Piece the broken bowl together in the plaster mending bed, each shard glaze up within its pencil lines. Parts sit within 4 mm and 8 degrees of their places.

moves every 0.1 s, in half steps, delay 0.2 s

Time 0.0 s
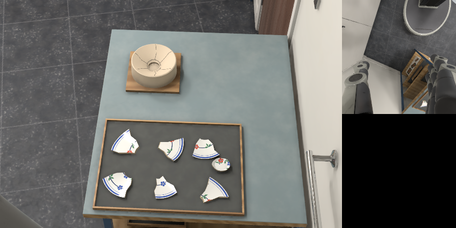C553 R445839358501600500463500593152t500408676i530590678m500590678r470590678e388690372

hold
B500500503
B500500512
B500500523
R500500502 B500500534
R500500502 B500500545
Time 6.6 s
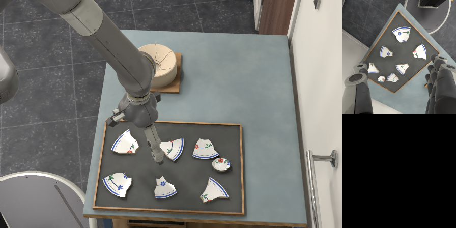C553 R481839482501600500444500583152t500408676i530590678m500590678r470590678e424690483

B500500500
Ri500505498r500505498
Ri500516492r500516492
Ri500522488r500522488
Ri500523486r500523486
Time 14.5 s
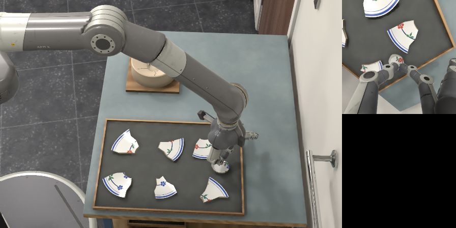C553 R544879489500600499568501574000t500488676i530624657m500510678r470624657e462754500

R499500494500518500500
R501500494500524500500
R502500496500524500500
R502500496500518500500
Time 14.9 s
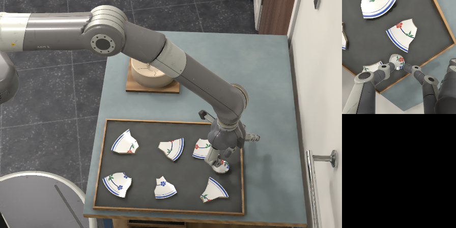C553 R544879488499600499577501564031t500472676i530624657m500526678r470624657e463754500

hold
R500500498500502498500
hold
R498500500500500500500
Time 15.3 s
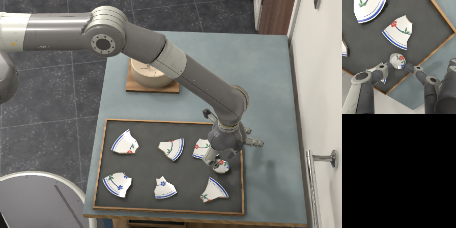C553 R544879487500600499582500558033t500471676i530624657m500527678r470624657e463754500

hold
R500500500
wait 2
R498504500
R498508502
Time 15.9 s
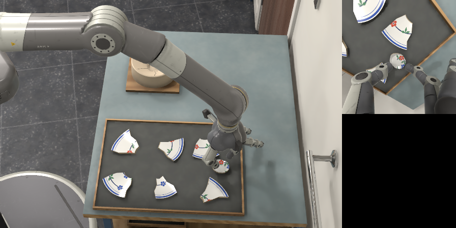C553 R544879487500600499582500558033t500471676i530624657m500527678r470624657e463754500

R498510502
R498510502
R498508502
R498508500
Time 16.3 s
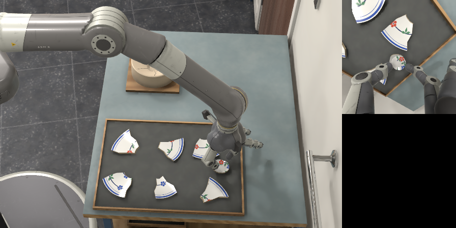C553 R544881488500600499582501558033t500471676i530624657m500527678r470624657e463756500

R498510500
R500508500
R500506500
R500504500
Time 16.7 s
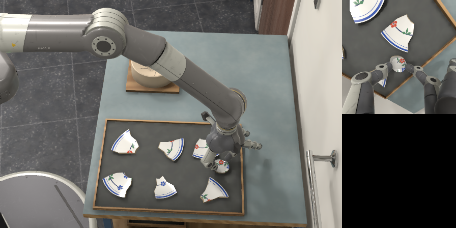C553 R544883488500600499582501558033t500471676i530624657m500527678r470624657e463757500

R502506500
R502506500
R500506500
R500500500
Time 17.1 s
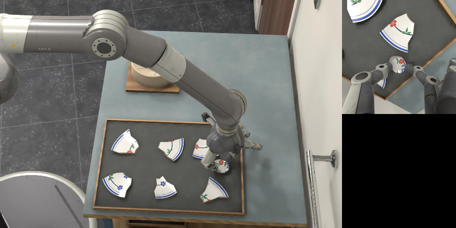C553 R544884488500600499582501558033t500471676i530624657m500527678r470624657e463758500

hold
hold
hold
hold
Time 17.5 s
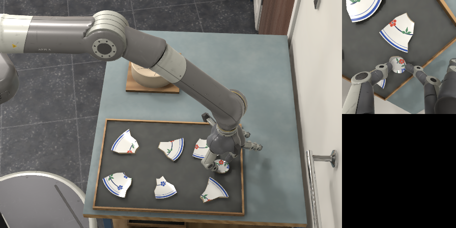C553 R544884488500600499582501558033t500471676i530624657m500527678r470624657e463759500

hold
Rt500501500m500499500
Rt500505500m500494500
R498502500
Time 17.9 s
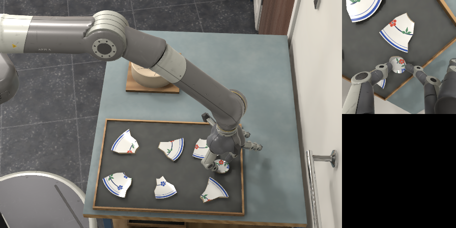C553 R544884488500600499582501558032t500471676i530624657m500527678r470624657e463759500

Rt500505500m500494500
Rt500500499m500494500
R500504500t500500499m500493499
Rt500503499m500496498
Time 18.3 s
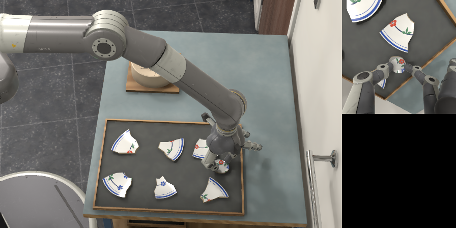C553 R544884488500600499582500558027t500473676i530624657m500523679r470624657e463758500

Rt500507499i500498502m500492497r500498502
Rt500510498i500494505m500488496r500494505
R498500500t500511497i500492507m500487496r500492507
R498496500t500510497i500492506r500492506
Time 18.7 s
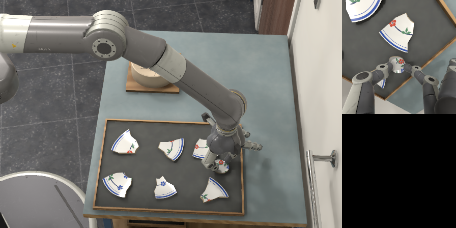C553 R544884488500600499582500558027t500473676i530623659m500523678r470623659e463758500

R498490500i500492506r500492506
R500482500i500492506r500492506
R502478500i500492505r500492505
R500480500i500492505r500492505
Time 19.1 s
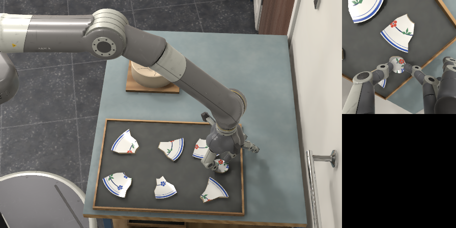C553 R544882488500600499582500558027t500473676i530613667m500523679r470613667e463756500

R500486500
R500490500i500494504r500493504
hold
hold
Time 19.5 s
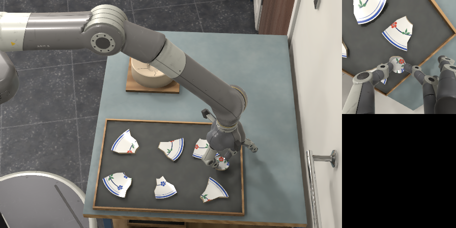C553 R544879488500600499582500558027t500473676i530605672m500523679r470604672e462754500

Ri500499500r500497501
hold
R498498502r500497501
R493494511500496500500i500498501r500496502
R485488528500488500500
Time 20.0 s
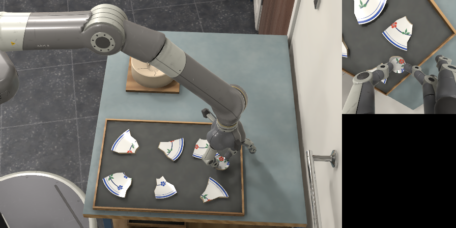C553 R544879488500600499582501558027t500473676i530601674m500523679r470598675e462753500

R468478558500470500500i500496502
R455468583500454500500
R449466602500444500500
R445468609500438502500
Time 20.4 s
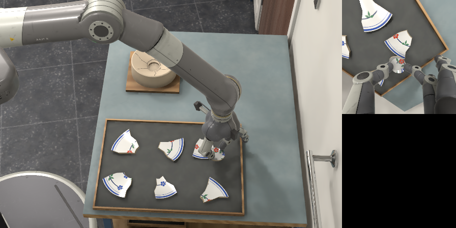C553 R536873503501600500563500578027t500473676i530598675m500523679r470595677e460742505

R443466609498436502500
R441464607500436502500
R439464607500434502500
R441470601500434500500
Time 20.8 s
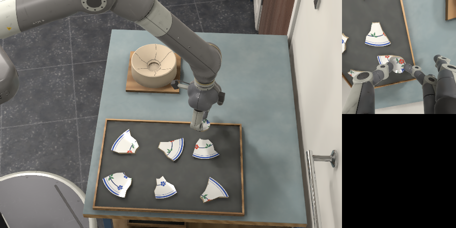C553 R523866528501600500518500598027t500473676i530597676m500523679r470595677e455727514

R441480603500434502500
R441488605500434502500
R439494609500434502500
R438496611500434502500
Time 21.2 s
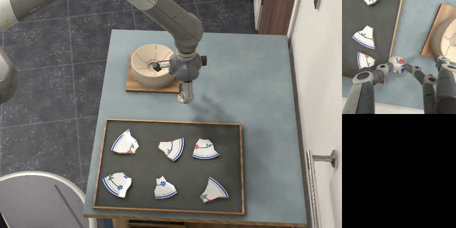C553 R511862548501600500472500596027t500473676i530597676m500523679r470595677e450719522

R438498611500434500500
R438500611502434500500
R439506605502436502500
R442514595500442502500
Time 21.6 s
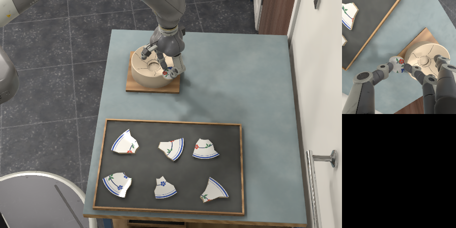C553 R495861576501600501424500565027t500473676i530597676m500523679r470595677e446717532

R458526575500456500500
R474536553502472500500
R487546528502486500500
R497546508
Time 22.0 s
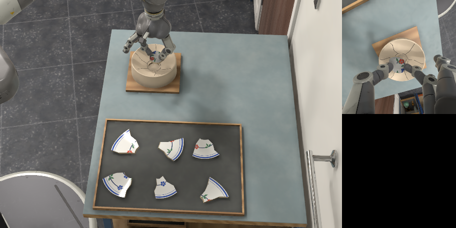C553 R486868591500600501408500539027t500473676i530597676m500523679r470595677e445723541

R500532502
R500516502
R500506500
hold
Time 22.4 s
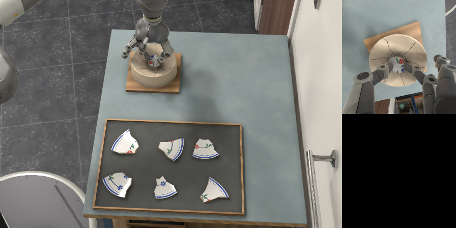C553 R486874592500600501408500539027t500473676i530597676m500523679r470595677e447728543

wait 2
R500500498
R498502498
R496504496
R496506496500498500500
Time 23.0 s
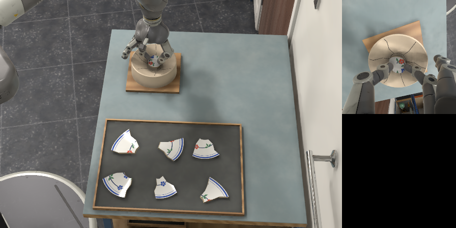C553 R486875591500600501408500539027t500473676i530597676m500523679r470595677e447728543

R498506496
R498508498
R500508500
R500508502
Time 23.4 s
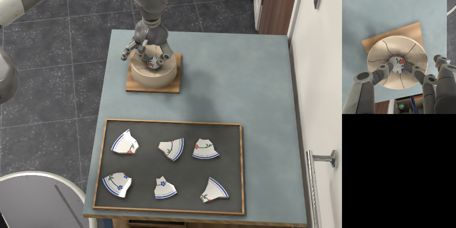C553 R486876591500600501407500538027t500473676i530597676m500523679r470595677e447729543

R500506502
R500506500
R500504500
R500504500
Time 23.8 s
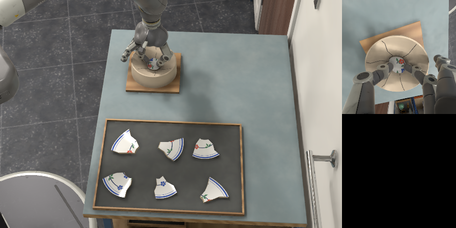C553 R486878591500600501408500538027t500473676i530597676m500523679r470595677e448730544

R500500500
hold
hold
hold
hold
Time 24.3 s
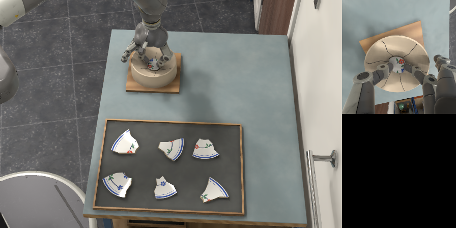C553 R486878591500600501408500538027t500473676i530597676m500523679r470595677e448731543

hold
Rt500509497m500487495r500501499
Rt500505498i500510494m500493497r500511494
Rt500501499i500521487m500500499r500517491
Rt500498500i500520487m500503500r500522487
Ri500516489m500504500r500518488
Ri500510492r500511491
Rm500502500r500506495
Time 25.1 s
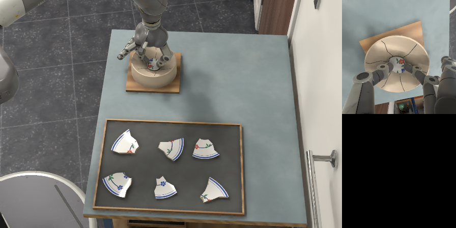C553 R486878591500600501408500538028t500473676i530617664m500524678r470615666e448731544

Rt500499500r500505496
R500498498
Rr500504496
R498492498
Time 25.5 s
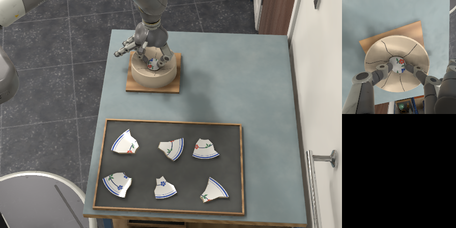C553 R486878591500600501407500538032t500471676i530624658m500527678r470622660e448730543

R498484500
R498474500r500504496
R498464500r500503497
R498462502
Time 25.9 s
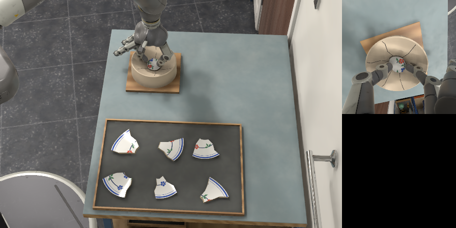C553 R485876591500600501407500538033t500471676i530624658m500527678r470621660e447728543

R498470502
R498482502r500503497
hold
hold
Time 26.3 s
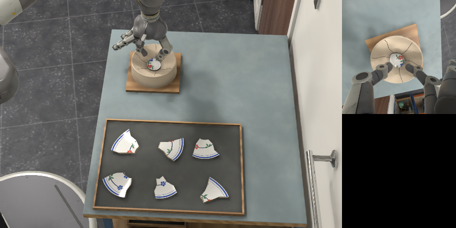C553 R485868591500600501407500538033t500471676i530624657m500527678r470620661e445723541

R504490496500502500500t500498500m500502500r500503497
R507480487500506500500t500490500m500510500
R517474470500520500500t500481500m500518500r500503497
R527472451500538500500t500479500m500520500r500503497
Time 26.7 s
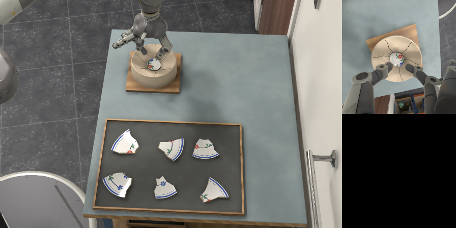C553 R486866590500600501408500540038t500469676i530624657m500530678r470618663e445721540

R539480429500560502500r500503497
R545490413500578502500
R546500404500586502500
R544502405500588500500
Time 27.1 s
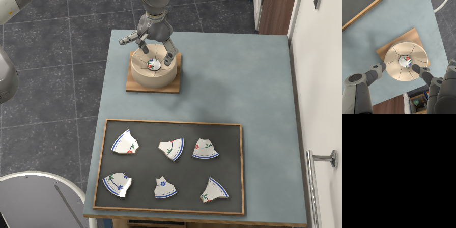C553 R492862578500600501428499570074t500450676i530624657m500548678r470616664e445717533

R544502407500588500500r500506495
R546502406500588500500
R548508406502588500500
R548514408502588500500r500505496
